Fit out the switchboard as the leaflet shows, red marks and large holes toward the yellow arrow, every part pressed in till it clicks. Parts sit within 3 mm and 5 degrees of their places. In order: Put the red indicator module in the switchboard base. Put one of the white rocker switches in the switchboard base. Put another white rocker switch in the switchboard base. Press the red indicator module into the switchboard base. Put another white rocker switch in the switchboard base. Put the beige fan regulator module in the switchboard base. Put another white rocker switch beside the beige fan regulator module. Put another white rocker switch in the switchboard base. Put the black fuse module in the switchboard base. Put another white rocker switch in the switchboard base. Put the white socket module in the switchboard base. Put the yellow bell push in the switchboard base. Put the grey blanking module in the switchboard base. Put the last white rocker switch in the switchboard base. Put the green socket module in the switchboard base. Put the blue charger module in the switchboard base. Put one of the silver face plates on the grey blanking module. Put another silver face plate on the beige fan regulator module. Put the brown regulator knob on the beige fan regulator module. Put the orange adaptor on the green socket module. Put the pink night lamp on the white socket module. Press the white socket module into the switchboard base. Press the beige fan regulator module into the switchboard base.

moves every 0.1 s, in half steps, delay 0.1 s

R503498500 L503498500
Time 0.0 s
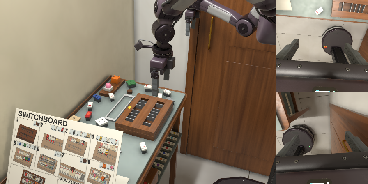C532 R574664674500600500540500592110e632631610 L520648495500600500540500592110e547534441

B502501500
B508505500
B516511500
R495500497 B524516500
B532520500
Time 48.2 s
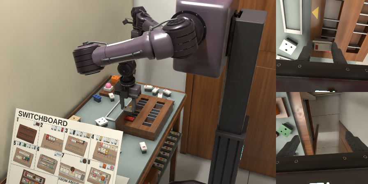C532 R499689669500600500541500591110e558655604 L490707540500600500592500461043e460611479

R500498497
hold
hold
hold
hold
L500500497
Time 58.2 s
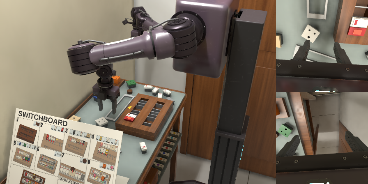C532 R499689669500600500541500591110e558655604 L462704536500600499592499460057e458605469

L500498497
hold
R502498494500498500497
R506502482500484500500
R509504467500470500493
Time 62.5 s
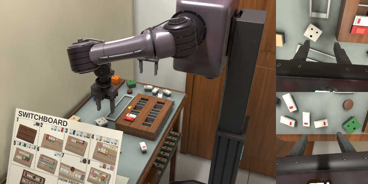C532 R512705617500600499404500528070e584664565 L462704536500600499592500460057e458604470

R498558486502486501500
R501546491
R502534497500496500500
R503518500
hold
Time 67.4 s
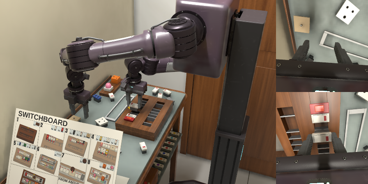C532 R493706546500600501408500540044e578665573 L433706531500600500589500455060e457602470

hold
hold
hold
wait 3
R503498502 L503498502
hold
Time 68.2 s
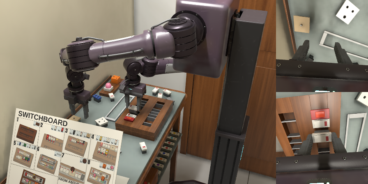C532 R492706545500600500408500540044e578665573 L433706531500600500589500455060e457602470

L503498502
hold
hold
R503500500
R501502498
R501504498
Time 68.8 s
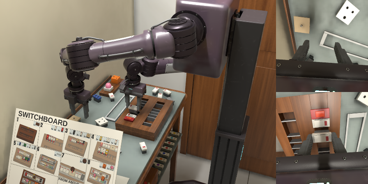C532 R492706545500600500408500540044e578665573 L433705531500600500589500455060e457602470

R500506497499500502500
R501510498
R502510501
R503506502
hold
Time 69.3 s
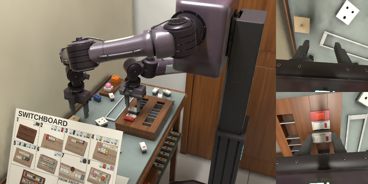C532 R492708545499600500408500540044e578664573 L433705531500600500589500455060e457602470

hold
hold
R501500498
R502502497501500498500
R504504498
R503506500
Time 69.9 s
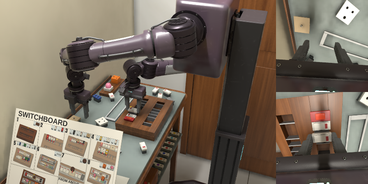C532 R492709544500600500408500540044e578665573 L433705531500600500589500455060e457602470

R503508500
R503508500
hold
hold
hold
R502506501
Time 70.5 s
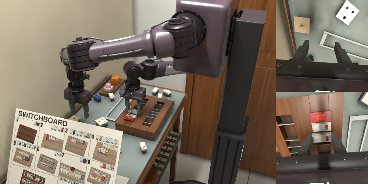C532 R492711544500600500408500540044e578664573 L433705531500600500589500455060e457602470

R502512501
R502514501
R502514501499500502500
R502512501
R503514500
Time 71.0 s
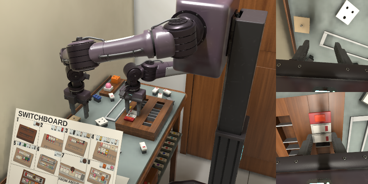C532 R492713544500600500408500540044e578664573 L433705531500600500589500455060e457602470

R503516500
R503516500
R503518500
R503520500
R503522500
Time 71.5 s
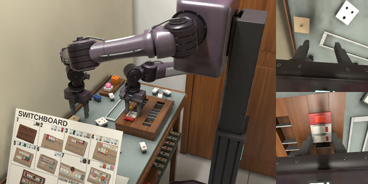C532 R492714544500600500408500540044e578664573 L433705531500600500589500455060e457602470

hold
hold
R503514500 L500500500
R503508500
R503500500
R503494500
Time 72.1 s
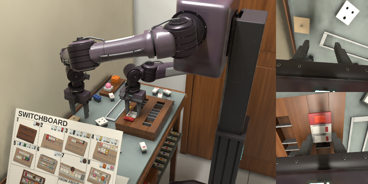C532 R492714544500600500408500540044e578665573 L433706531500600500589500455060e457603470

hold
hold
hold
hold
R500496500500500500514
R500498500500500500512
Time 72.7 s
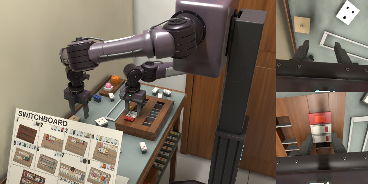C532 R492714544500600500408500540044e578665573 L433705531500600500589500455060e457602470

hold
hold
hold
hold
R504492501
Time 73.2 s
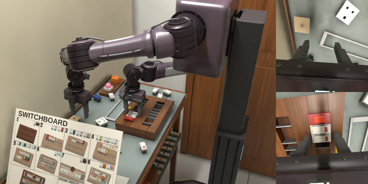C532 R492714544500600500408500540056e578664573 L433706531500600500589500455060e457602470

R504482501500500500494
R502482497
R500484490500500500483
R496490482
R491494474500500500481
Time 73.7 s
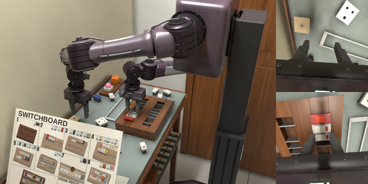C532 R491710542500600500408500540033e577665572 L433706531500600500589500455060e457602470

R489498470
R488498472500500500482
R490498473
R491496474
R496496485499500502500
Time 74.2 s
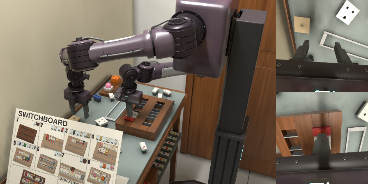C532 R488710534500600500408500540000e571664570 L433706531500600500589500455060e457602470

R501498496
hold
hold
hold
R502500501
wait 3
R503504502
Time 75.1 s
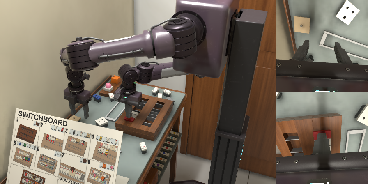C532 R488710533500600500408500540000e571664570 L433706531500600500589500455060e457602470

R503510502501500498500
R503512502
R502510501
R502510501
R502512501
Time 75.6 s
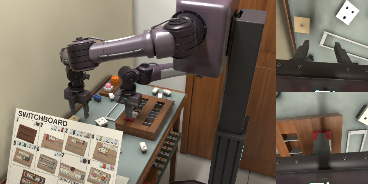C532 R488712534500600500408500539000e570664570 L433705531500600500589500455060e457602470

R502512501
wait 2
R502514501
R502518501
R502520501
R502524501
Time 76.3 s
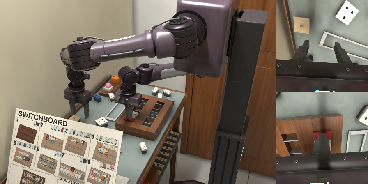C532 R488712534500600500408500539000e570664570 L433705531500600500589500455060e457602470

R502528501
R502530501
R502532501
hold
hold
R503516502
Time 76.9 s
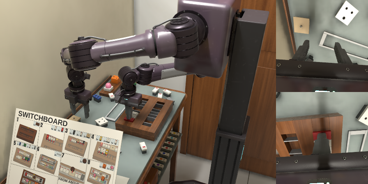C532 R488712534500600500408500539000e570664569 L434705531500600500589500455060e457603471

R503500502
R503484502499500502500
R501472506499500502514
R491474530499498502509
R475484559500494503518
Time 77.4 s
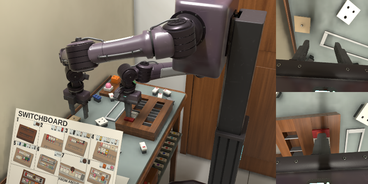C532 R486708537500600500408500539002e570664569 L433706531500600500589500455060e457602470

R464492575502494501500
R457496580500494500520
R455496583500494500500
R457496585500492500519
R457498587500492500500
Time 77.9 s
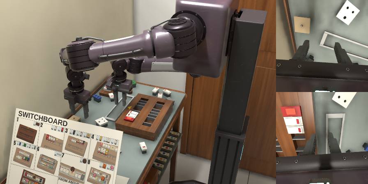C532 R474706558500600500406500533036e564663569 L433706531500600500589500455060e457602470

R459502589502492501507
R459506589502490501500
R460508587500490500507
R461508585499490502500
R460508587500492503507
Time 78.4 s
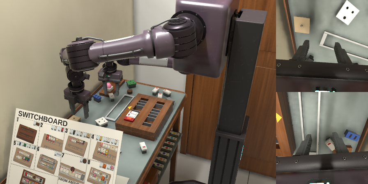C532 R463708582500600499403501524050e553660573 L433706531500600500589500455060e457602470

R460508587502492501500
R462508581502492501500
R479504549502494501500
R496500517
hold
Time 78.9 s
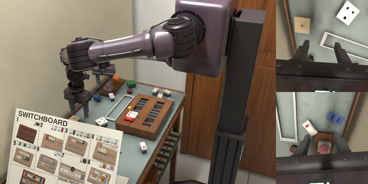C532 R455710599500600500402500518057e544656580 L433706531500600500589500455060e457602470

hold
hold
hold
hold
hold
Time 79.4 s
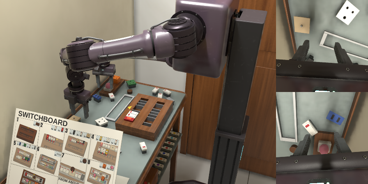C532 R455710598500600500402500518057e544656580 L433706531500600500589500455060e457602470

Re487498505
Re480494510 Le499496509
Re479488512
Re478484514
Re476484517
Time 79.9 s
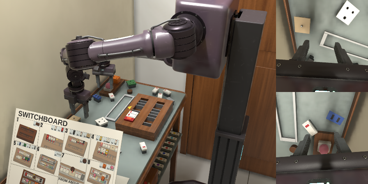C532 R455710598500600500402500518057e541655582 L433705531500600500589500455060e457601470

Re473482520
Re473478525
Re472476529
Re472474532
Re473472537
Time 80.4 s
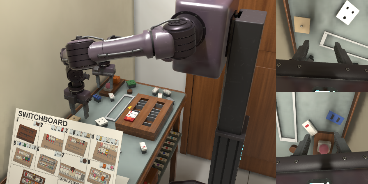C532 R455710598500600501402500518057e535651588 L433706531500600500589500455060e457601470

Re474468543
Re477466545
Re480466545
Re484472536
hold
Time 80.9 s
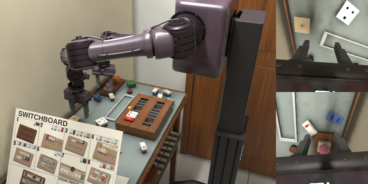C532 R455710598500600501402500518057e531644598 L433706531500600500589500455060e457601470

hold
hold
R513518495500486500500
R522536494500474500500
R518526496499482502500
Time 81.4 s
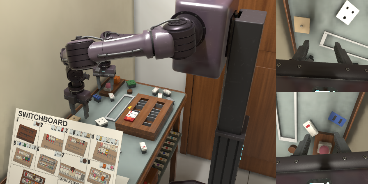C532 R457715598500600500400500509057e533645599 L433706531500600500589500455060e457601470

R507506500499494502500
R501498498
hold
hold
hold
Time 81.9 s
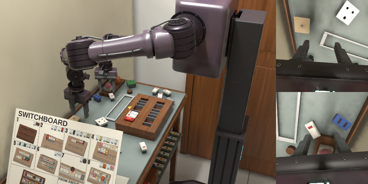C532 R457716598500600500400500506057e534645600 L433706531500600500589500455060e457601470

hold
R504496498
hold
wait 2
Re490488507
R503496500e485476521
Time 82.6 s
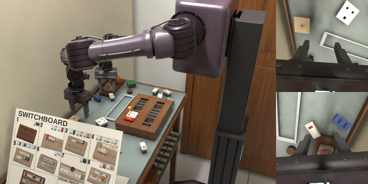C532 R457716597500600500400500506057e534645600 L433706531500600500589500455060e457601470

R502496501e482470529
Re482468529
Re483468527
Re483466524
Re482466522
